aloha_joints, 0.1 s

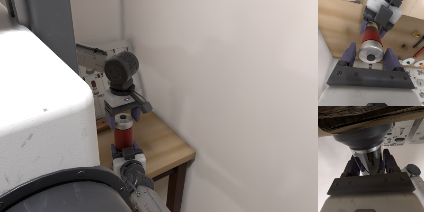R joints 32 -7 -87 67 -101 -11 -45, 370 307 76, 33 94 -8, -94 33 0, 59. L joints 54 68 -73 129 69 -85 -34, 370 304 197, 0 0 -100, -100 7 0, 71. Torso joints 581. Base. Camera 29 -279 692, 53 65 -55, 79 -61 5
[0.941, 1.184, -1.269, 2.251, 1.212, -1.491, -0.591, 0.75, 0.562, -0.120, -1.526, 1.162, -1.764, -0.196, -0.785, 0.63, 0.581, 0.000, 0.000, 0.000]

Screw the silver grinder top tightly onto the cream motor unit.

[0.930, 1.186, -1.256, 2.256, 1.212, -1.497, -0.114, 0.75, 0.556, -0.121, -1.522, 1.160, -1.760, -0.188, -0.794, 0.53, 0.580, 0.000, 0.000, 0.000]
